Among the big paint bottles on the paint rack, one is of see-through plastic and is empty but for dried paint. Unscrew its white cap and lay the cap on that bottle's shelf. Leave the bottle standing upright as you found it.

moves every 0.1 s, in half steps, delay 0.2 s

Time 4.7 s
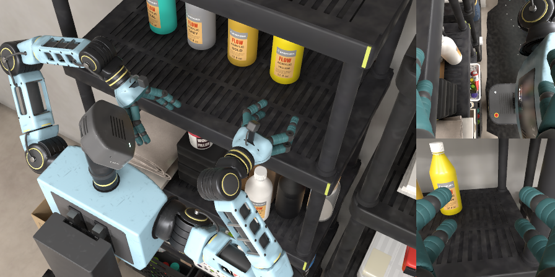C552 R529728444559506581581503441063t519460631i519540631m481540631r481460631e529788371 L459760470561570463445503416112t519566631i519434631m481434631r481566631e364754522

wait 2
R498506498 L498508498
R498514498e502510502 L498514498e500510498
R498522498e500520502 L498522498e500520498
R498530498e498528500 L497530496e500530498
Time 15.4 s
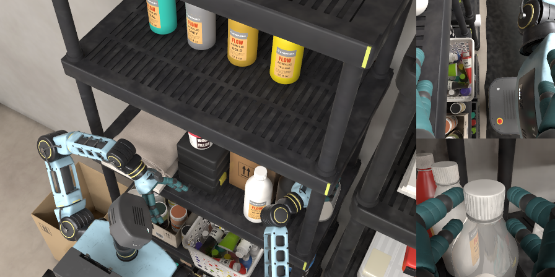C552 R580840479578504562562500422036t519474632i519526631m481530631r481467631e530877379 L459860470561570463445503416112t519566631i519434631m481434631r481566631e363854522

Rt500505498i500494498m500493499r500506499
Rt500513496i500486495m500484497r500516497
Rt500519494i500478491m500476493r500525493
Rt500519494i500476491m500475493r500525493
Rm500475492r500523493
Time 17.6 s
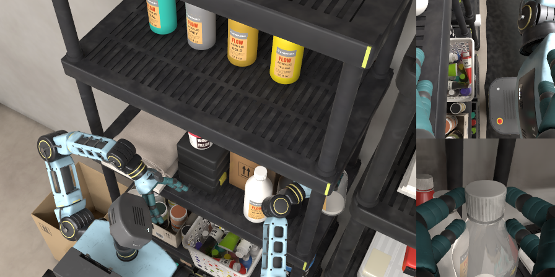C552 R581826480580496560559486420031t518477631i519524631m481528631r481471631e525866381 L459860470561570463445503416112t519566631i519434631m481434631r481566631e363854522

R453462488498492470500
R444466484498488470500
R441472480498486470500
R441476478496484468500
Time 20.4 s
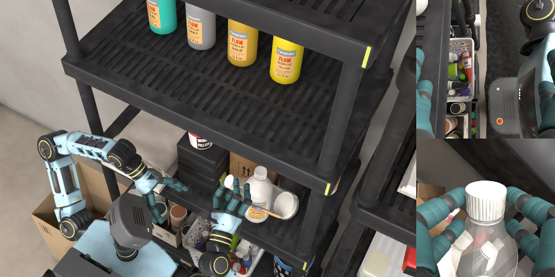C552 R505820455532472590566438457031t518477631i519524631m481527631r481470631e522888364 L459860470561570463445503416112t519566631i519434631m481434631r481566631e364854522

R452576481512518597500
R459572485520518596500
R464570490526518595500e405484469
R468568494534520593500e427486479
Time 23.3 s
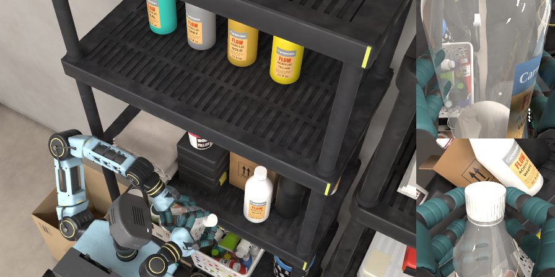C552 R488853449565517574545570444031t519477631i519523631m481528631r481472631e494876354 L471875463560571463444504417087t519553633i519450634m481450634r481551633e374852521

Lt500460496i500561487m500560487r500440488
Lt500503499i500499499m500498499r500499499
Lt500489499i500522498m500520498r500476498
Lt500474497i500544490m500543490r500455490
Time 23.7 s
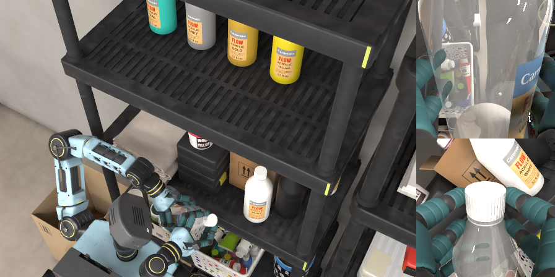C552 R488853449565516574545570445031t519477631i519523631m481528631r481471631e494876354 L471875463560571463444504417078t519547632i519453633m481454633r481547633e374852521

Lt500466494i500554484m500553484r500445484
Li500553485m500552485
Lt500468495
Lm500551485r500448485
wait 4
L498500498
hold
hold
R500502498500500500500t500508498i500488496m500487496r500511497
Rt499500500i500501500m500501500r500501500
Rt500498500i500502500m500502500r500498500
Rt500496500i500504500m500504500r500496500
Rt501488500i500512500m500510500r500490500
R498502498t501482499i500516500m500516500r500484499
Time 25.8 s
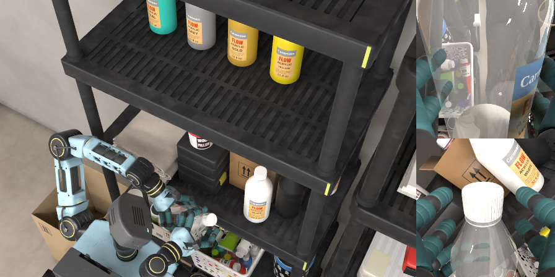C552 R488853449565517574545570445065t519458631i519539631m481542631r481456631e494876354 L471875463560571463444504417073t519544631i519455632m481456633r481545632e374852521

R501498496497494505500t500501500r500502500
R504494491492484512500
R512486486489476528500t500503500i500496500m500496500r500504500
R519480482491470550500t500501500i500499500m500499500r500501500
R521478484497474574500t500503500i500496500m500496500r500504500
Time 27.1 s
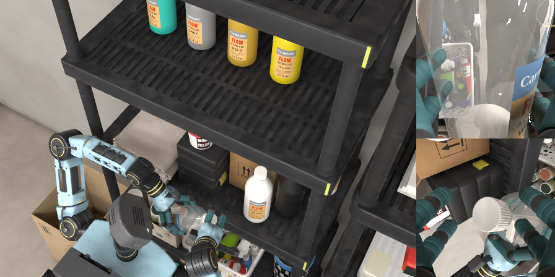C552 R493847446508558581450573453063t519461631i519539631m481539631r481461631e509876360 L471875463560571463444504417073t519544631i519455632m481456633r481545632e374852521

R504498501467536606500
R504500501458538603500t500503500i500496500m500496500r500504500
R500502502454538600500t500508499i500488499m500488499r500512499
R499504504447540595500t500503500i500496500m500496500r500504500e494460523
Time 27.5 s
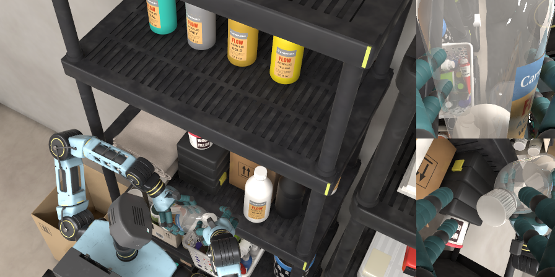C552 R494846446482567572409517461061t519462631i519539631m481539631r481462631e506871361 L471875463560571463444504417073t519544631i519455632m481456633r481545632e374852521

R499506504440540591500t500499500i500501500m500501500r500499500e507464529
R497508507433542586500t500499500i500503500m500503500r500497500e519468535
R495510507428544581500r500498500e525474536
R491512508428552574500t500503500i500495500m500495500r500505500e520482529
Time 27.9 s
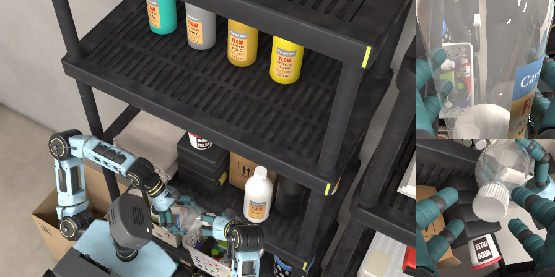C552 R494847446457570556412454490053t519465631i519534631m481534631r481467631e506864366 L471875463560571463444504417073t519544631i519455632m481456633r481545632e374851521

R491512506429564564500t500508499i500487498m500487498r500513498e509490517
R489512504431572556500t500502500i500496500m500496500r500504500e486488503 Le497498496
R490510502434576551500t500509499i500489498m500489498r500511498e481488497
R492506501445566543500t500505500i500493499m500493499r500507499e477488496
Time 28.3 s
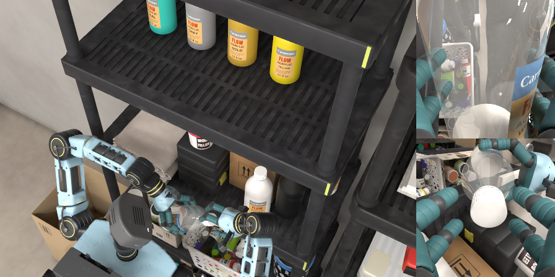C552 R492848447442569543445428542042t519470630i519528630m481528630r481472630e508862369 L471875463560571463444504417073t519544631i519455632m481456633r481545632e374851521

R496504499457550530500t500502500i500498500m500498500r500502500e479488498
R498504498473532519500t500496501i500506501m500506501r500494501
Rt500494501i500509502m500509502r500491502
Rm500507501
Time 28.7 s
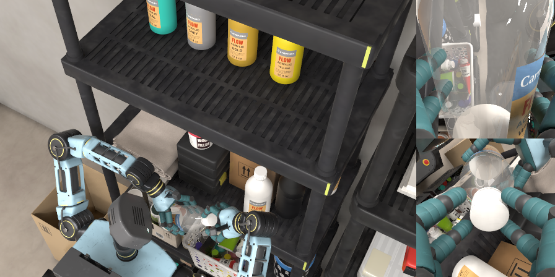C552 R492849448441569543484439577033t519474630i519523630m481523630r481478630e504860368 L471875463560571463444504417073t519544631i519455632m481456633r481545632e374851520

hold
R498502500500500500500i500502500r500498500
hold
Rt500505500i500495500m500495500r500505500
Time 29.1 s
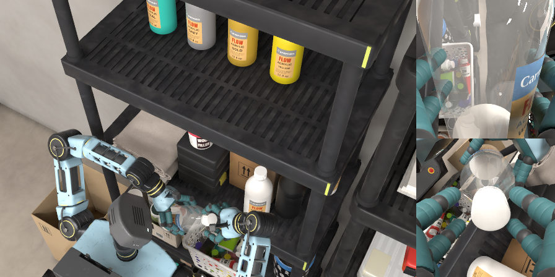C552 R492849448441569543490441580046t519469631i519531631m481531631r481470631e503860368 L471875463560571463444504417073t519544631i519455632m481456633r481545632e373851520

R498500498
Rt500505500
Rt500505500i500495500m500495500r500505500
Rt500505500i500495500m500495500r500505500
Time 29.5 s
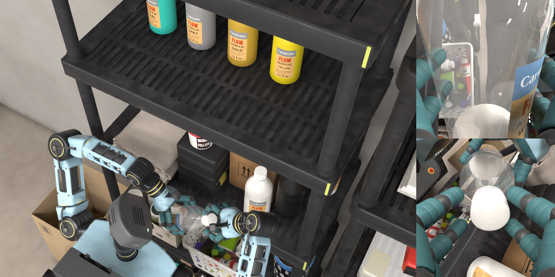C552 R492849448441569543490441580037t519473631i519527631m481527631r481474631e503860368 L471875463560571463444504417073t519544631i519455632m481456633r481545632e373851520

Rt500505500i500495500m500495500r500505500
Rt500505500i500495500m500495500r500505500
Rt500505500i500495500m500495500r500505500
Rt500505500i500494500m500495500r500505500
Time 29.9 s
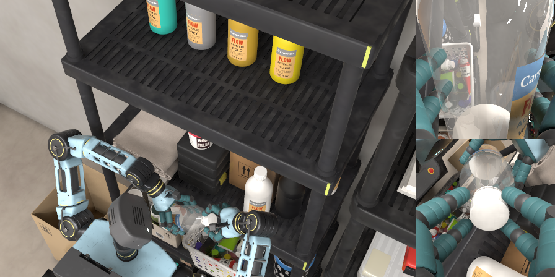C552 R492849448441569543490441580027t519479631i519522631m481522631r481479631e503860368 L471875463560571463444504417073t519544631i519455632m481456633r481545632e373851520

Rt500505500i500500499m500495500r500505500
Rt500505500m500501500r500505500
Rt500500499m500501500r500505500
Rt500499500r500505500
Rr500506500
Rt500506498i500492498m500491497r500508497
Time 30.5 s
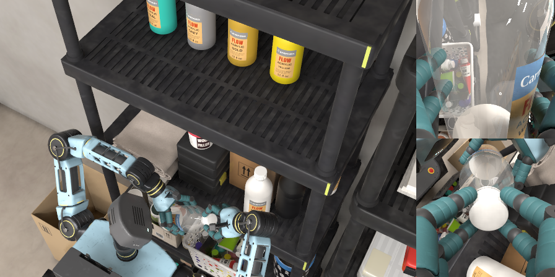C552 R492849448441569543490441580023t519483631i519522631m481520632r481487632e503860368 L471875463560571463444504417073t519544631i519455632m481456633r481545632e374851520

Rt500519492i500473489m500472487r500526485
Rt500529484i500458475m500458473r500539470
R498502498502496498500t500528483i500457471m500457470r500540467
R498500498509490492500t499521488i500464479m500466479r500533476
R498500498519476484500t498521488i500463478m500466479r500534475
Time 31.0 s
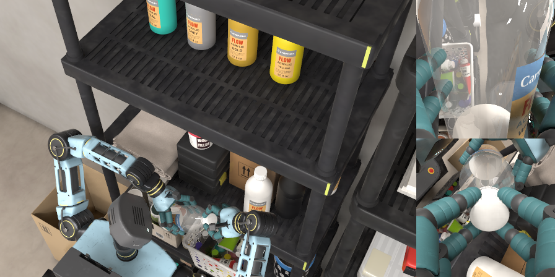C552 R492849448441569543489441580013t520489629i519518630m481514630r481491630e503860368 L471875463560571463444504417073t519544631i519455632m481456633r481545632e374851520

R497500496536458473500t498524486i500460473m500464475r500537471
R499500496550440462500t498527483i500457470m500460470r500539467
R499500496563426454500t497526483
R499500496572416448500
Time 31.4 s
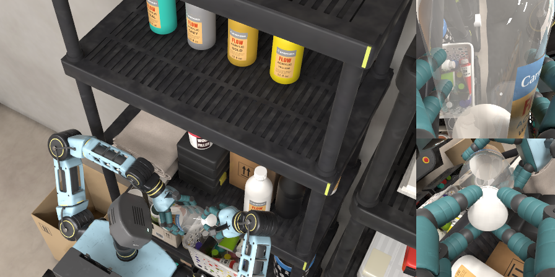C552 R491849448442569543465431564012t522490629i519518630m481511629r481492629e508862369 L471875462560571464444505417073t518545631i519455632m481456633r481545632e373851520

R499500496575410445500
R499500496577410445500
R499500496577410445500
R499500496577410445500
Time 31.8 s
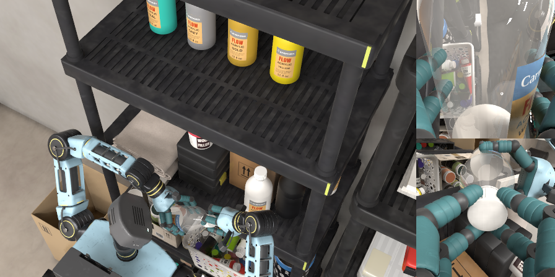C552 R492849448442569543425434504012t522490629i519518630m481511629r481493629e518867372 L471875462560571464443506418073t518545631i519455632m481456633r481545632e374851520

R499500496577410445500
R499500496575410445500
R499500496575412445500
R499500496575412443500
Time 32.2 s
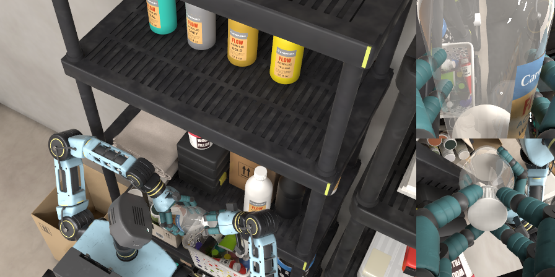C552 R492849448441569543425474439012t522490629i519518630m481511629r481493629e524871376 L471875462559572464443505418073t518545631i519455632m481456633r481545632e374851520

R499500496577412445500
R499500496577412445500
R499500496577410445500
R499500496577412443500
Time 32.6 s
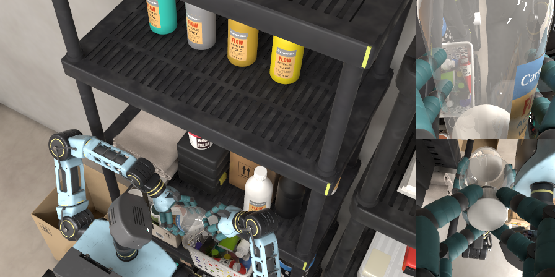C552 R492849448441569543468528410012t522490629i519518630m481510629r481493629e528873378 L471875462559572464444505418074t518545631i519455632m481456633r481545632e374851520

R499500496577412443500
R502500498575412445500
R502500498575412445500
R502500498575412445500 L496500501
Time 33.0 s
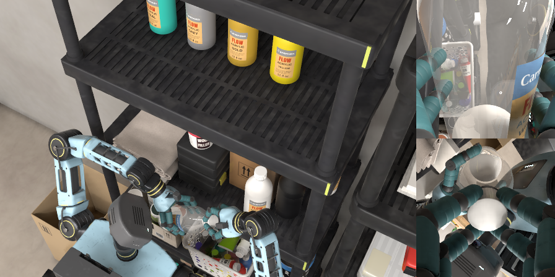C552 R492849448441569543529567432012t522490629i519518630m481510629r481493629e530874380 L472875462559572464444504417073t519544631i519455632m481456633r481545632e374851520

R499500496577412445500
R499500496577412445500
R500500498577410445500
R500500498577410445500
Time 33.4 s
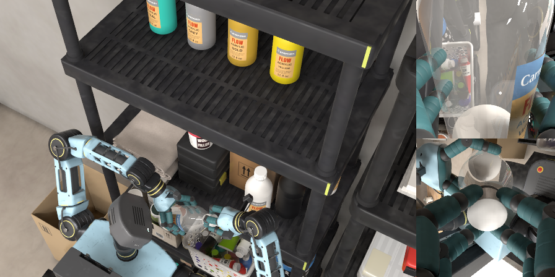C552 R492849448441569542574567493012t522490629i519518630m481510629r481493629e531875382 L472875463559572464444504417073t519544631i519455632m481456633r481545632e374851520

R500500498577412445500
R500500498570418450500
R500498498557432459500
R500498498541452470500
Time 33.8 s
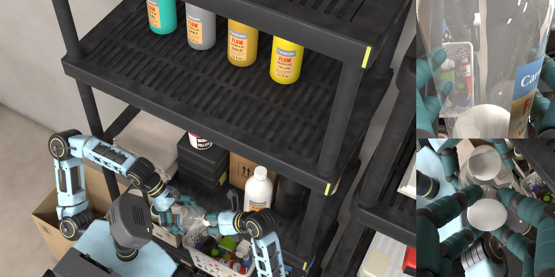C552 R492849447441569543576530557011t522490629i519518630m481510629r481493629e533876384 L471875463560572463444504417073t519544631i519455632m481456633r481545632e374851520

R501498496523474483500
R503496493e503500507
R506490491t496524485i500459472m500465473r500536470
R512486490t496519489i500466480m500471481r500530478
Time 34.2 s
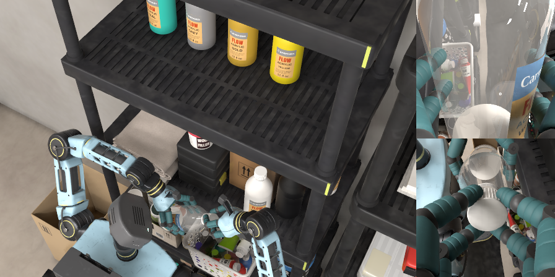C552 R492848447441569543564508576011t522490629i519518630m481510629r481493629e533876384 L471875463560571463444504417073t519544631i519455632m481456633r481545632e373851520

R516480487t496517490i500468482m500474483r500528481
R515480485
hold
hold
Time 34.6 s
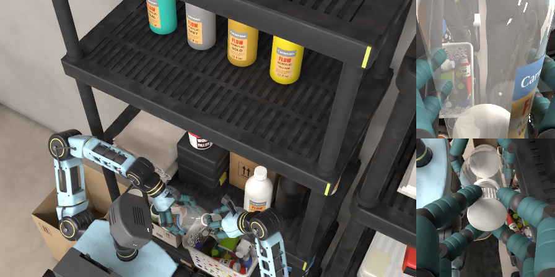C552 R495845445441569543564508576013t522489629i519518630m481511629r481493629e533874385 L471875463560571463444504417073t519544631i519455632m481456633r481545632e374851520

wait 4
R496502501
hold
hold
hold
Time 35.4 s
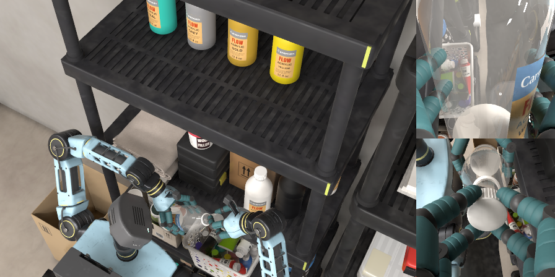C552 R496844445441569543564508576013t521489629i519518630m481511629r481493629e533874385 L471875463560571463444504417073t519544631i519455632m481456633r481545632e373851520

R502498502493508507500
R508494509486520515500
R515488517473540529500
R523484524461558542500t497520489i500466481m500471481r500530479
R529484525452574550500t497523486i500462476m500468477r500533474
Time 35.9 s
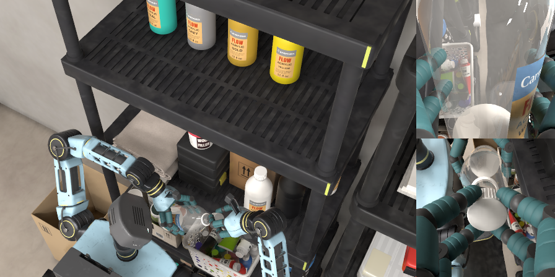C552 R497844446441568543569515571013t521489629i519518630m481511629r481493629e532873385 L471875463560571463444504417073t519544631i519455632m481456633r481545632e373851520

R531488527449582552500t497525484i500459472m500464473r500536470
R533496524448586550500t497527483i500458470m500463471r500538468
R536502520448588548500
R537510515448590546500t496526484
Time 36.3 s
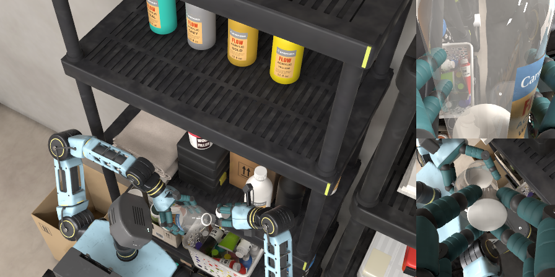C552 R502841451442564551581552527012t522490628i519518630m481511629r481493629e531872384 L471875463560571463444504417073t519544631i519455632m481456633r481545632e373851520

R539516513449592544500
R539524511449594542500e494498491
R540528509450594540500
R542536506452596537500
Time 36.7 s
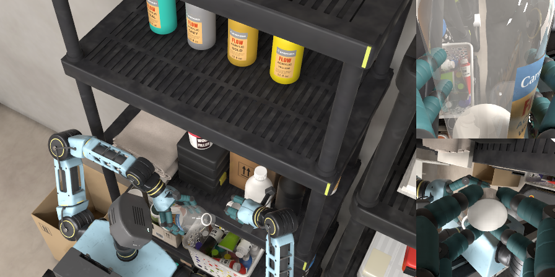C552 R510842454453566559560573467011t522490628i519518630m481510629r481493629e530872382 L471875463560571463444504417073t519544631i519455632m481456633r481545632e373851520

R545544504454598535500
R545552502458600534500
R547558501459602532500
R551566499460602528500
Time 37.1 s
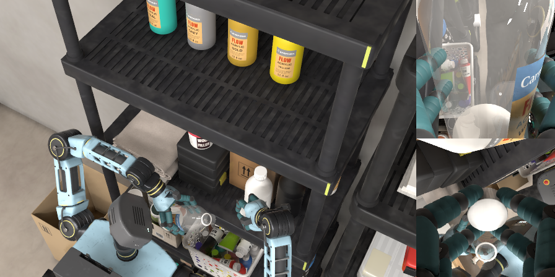C552 R518849455472575561510565425011t522490628i519518630m481510629r481493629e529873380 L471875463560571463444504417073t519544631i519455632m481456633r481545632e373851520

R553574498462604525500
R555584500461604521500e497502496
R555590502459604520500
R554594506455596519500
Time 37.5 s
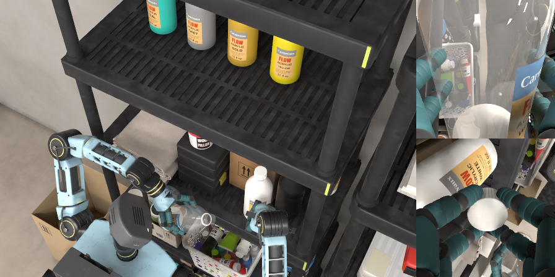C552 R528861455494585552451543424011t522490628i519518630m481510629r481494629e528874378 L471875463560571463444504417073t519544631i519455632m481456633r481545632e373851520

R551594511452586517500
R543584514455566519500e477440527
R534572516463548517500e482444532
R520556510476526513500e490466524
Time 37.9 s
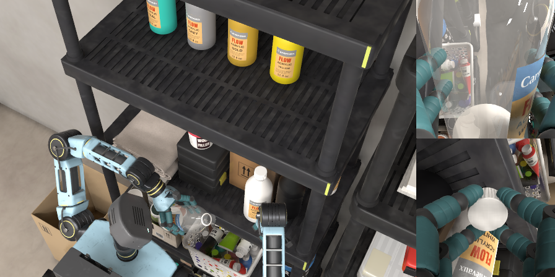C552 R538878456506596527412518456012t522490628i519518630m481510628r481494629e526868380 L471875463560571463444504417073t519544631i519455632m481456633r481545632e374851520

R509546504487512508500
R502534500
R498524498t496521488i500463477m500470479r500532476
Rt496517491i500468482m500475484r500527481
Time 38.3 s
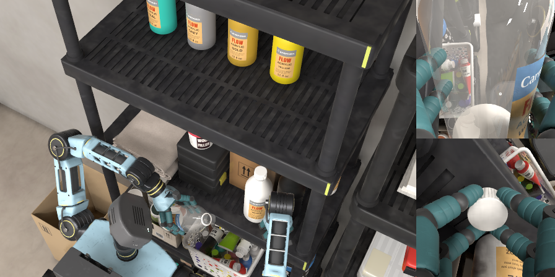C552 R542887458501599512405505470011t522490628i519518630m481510628r481494629e525865383 L471875463560571463444504417073t519544631i519455632m481456633r481545632e373851520

hold
hold
Rt498515492i500472485m500478487r500523485
Rt498501499i500489495m500496497r500504496
